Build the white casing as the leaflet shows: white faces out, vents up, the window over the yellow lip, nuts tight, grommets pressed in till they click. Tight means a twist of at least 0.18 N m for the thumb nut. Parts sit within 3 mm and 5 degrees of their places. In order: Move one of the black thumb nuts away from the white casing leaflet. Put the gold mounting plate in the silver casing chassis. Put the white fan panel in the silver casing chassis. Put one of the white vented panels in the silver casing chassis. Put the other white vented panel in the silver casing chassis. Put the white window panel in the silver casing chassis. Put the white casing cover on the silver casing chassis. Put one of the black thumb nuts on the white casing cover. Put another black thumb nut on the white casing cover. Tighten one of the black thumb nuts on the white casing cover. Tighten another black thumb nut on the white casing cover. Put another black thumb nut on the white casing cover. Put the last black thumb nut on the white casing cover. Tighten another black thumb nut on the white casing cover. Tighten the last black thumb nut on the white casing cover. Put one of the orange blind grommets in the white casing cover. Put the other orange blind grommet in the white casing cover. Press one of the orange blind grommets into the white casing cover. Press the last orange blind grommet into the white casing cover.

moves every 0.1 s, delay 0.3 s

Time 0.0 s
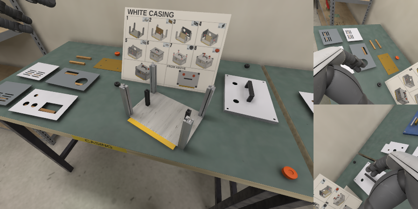C546 R567506304457540580587541526096t515488623i521606624m504606625e613487206 L447516319558555560582462457096t515512623i521394624m504394625e381491241 E508546

hold
R500498499 L500498499
R500492499e497490495 L500492499e502490495
R500484498e494480492 L500485498e503480491
R500478497501500500500e493473491 L499478498501500500500e504473489
R499475498e493472492 L499474498e504471490
R500473500e492471493 L500472500e505470491
R500475500e493472494 L501476500e505472493
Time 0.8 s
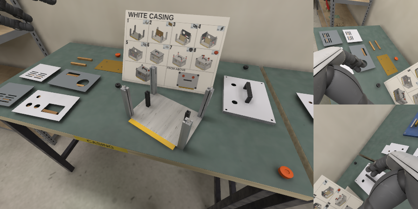C546 R567505305457540581587541526096t515488623i521606624m504606625e612487206 L447515321558555560582462457096t515512623i521394624m504394625e382491241 E508546

R500478500e495474495 L500479500e504474494
R500480500e495475496 L500479500e503475495
R500479500e495475496 L500479501e503475495
R500479501e496475497 L500479501e503475495
R500480501e496475497 L500480500e503475496
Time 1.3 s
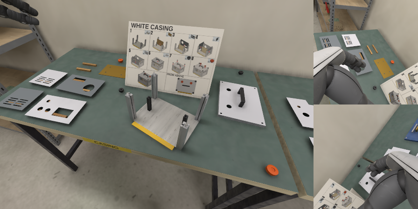C546 R567504310456540581587541527096t515488623i521606624m504606625e609484208 L448514326558555560582462456096t515512623i521394624m504394625e385488241 E508546

R501480500e496475497 L500480500e503475496
R501480500e496475497 L500480501e503475496
R500480501e496475498 L500479501e504474496
R500480502e495475498 L500480501e504474496
R500483501e496475498 L500484501e503476498
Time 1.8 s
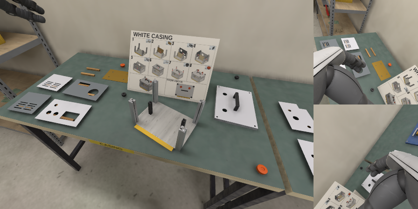C546 R568504314457540581587541527096t515488623i521606624m504606625e607482210 L449514330558555560582462456096t515512623i521394624m504394625e387486243 E508546

R500491501499500500500e497480499 L500491501499500500500e502481499
Le502490500
L500500501
hold
R500498500
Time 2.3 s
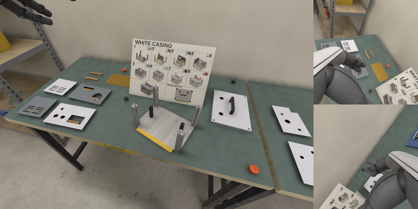C546 R569507318457541580587541526096t515488623i521606624m504606625e606480213 L449517334558556560582462457096t515512623i521394624m504394625e390484246 E508546

hold
hold
L501501500499499496500
L501504500497498489500e495505499
L502507499495496480500e490509497
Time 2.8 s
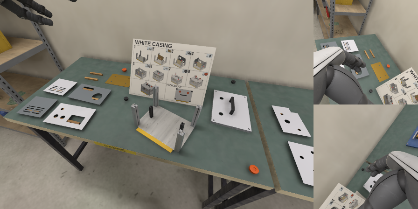C546 R569507319457541580587542526096t515488623i521606624m504606625e606479213 L449517334558556560582462457096t515512623i521394624m504394625e390483245 E508546

L503509499492494469500e486513497
L505509500489492459500e482519497
L506505501486489450500e479524498
L506501504482486442500e477529499
L502495508479484435500e476534500
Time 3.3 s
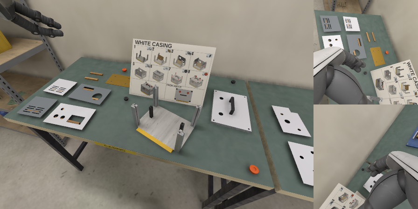C546 R569507319456540580587542526096t515488623i521606624m504606625e605480213 L451519334570538560565431467096t515512623i521394624m504394625e386487245 E508546

L495492513475481430500e476539502
L487492520471478426500e478543505
L478497526467477424500e481545508
L471508532464476423500
L467523534461476425500
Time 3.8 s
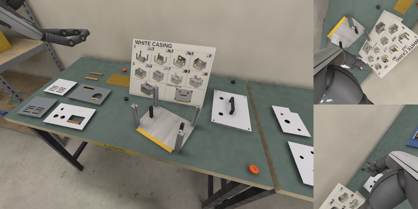C546 R569507319456540580587542526096t515488623i521606624m504606625e606480213 L451516339559482579462408507096t515512623i521394624m504394625e374503244 E508546

L468541534458476429500
L474556530457477435500
L483567523457478441500
L494573515458480449500
L503574506460482457500e504533518
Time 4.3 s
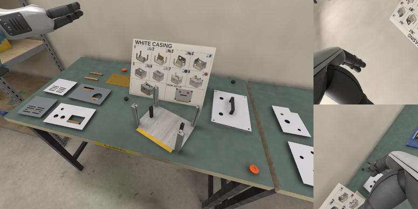C546 R569507319456541580587542526096t515488623i521606624m504606625e606480213 L433529357500512599403526496096t515512623i521394624m504394625e367527250 E508546

L510569498463485466500e506524517
L513557493469487474500
L513547491475490481500
L510533491482493488500
L506519494489496494500
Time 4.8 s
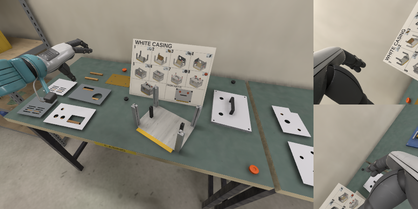C546 R569507319457541580587542526096t515488623i521606624m504606625e606479212 L433568360507575565457561434096t515512623i521394624m504394625e368545260 E508546

R500500500 L503507497496499497500
hold
hold
hold
hold
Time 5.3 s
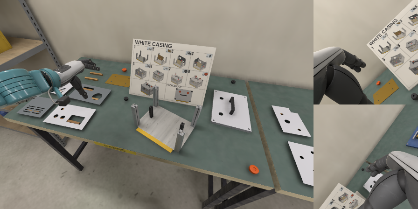C546 R569507319457541580587542526096t515488623i521606624m504606625e605479212 L438581356516587547473550418096t515512623i521394624m504394625e370550263 E508546

hold
R500500500500500501500
R501502500500501505500
R502505499499502514500e506506497
R504508499499503524500e511510494
R505508499499504534500e516515492
R505508500498506544500e520520492
R506505501497509554500e523525492
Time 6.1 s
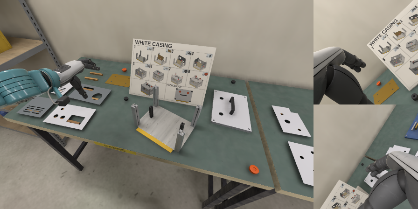C546 R569508318453535581581554524096t515488623i521606624m504606625e607481212 L437580356516586548473550418096t515512623i521394624m504394625e370550263 E508546

R509502504497511563500e525531492
R514498506496513570500e526536493
R522497509495515575500e527541496
R531499513493517579500e526544499
R539508517490518583500e524547503
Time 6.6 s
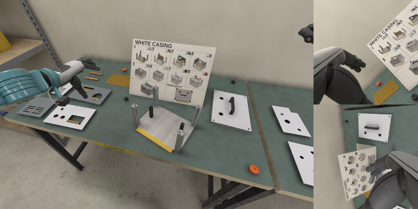C546 R573509320454490588505599514096t515488623i521606624m504606625e617492208 L437580356516586548473550418096t515512623i521394624m504394625e370550263 E508546

R544520520487519584500
R545535522484520582500
R541551522481520578500
R531565520479519573500e510547516
R519575516476519566500e507543518
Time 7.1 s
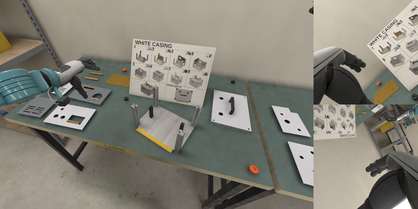C546 R594514328519485597404517521096t515488623i521606624m504606625e630516208 L437580356516586548473550418096t515512623i521394624m504394625e370550263 E508546

R505580511474517558500
R494578506474515550500
R485570501476513541500e499528519
R482559497479511532500e498521516
R482545495482508524500e498514513
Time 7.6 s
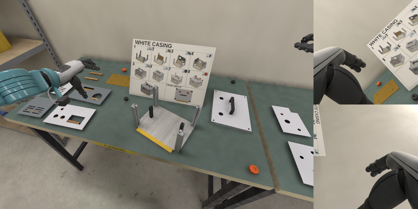C546 R606553336524559577456436563096t515488623i521606624m504606625e635539217 L437580356516586548473550418096t515512623i521394624m504394625e370550263 E508546

R485532494487505516500e498510509
R492517497493503508500e499504506
R497507499497501503500e500502502
hold
hold
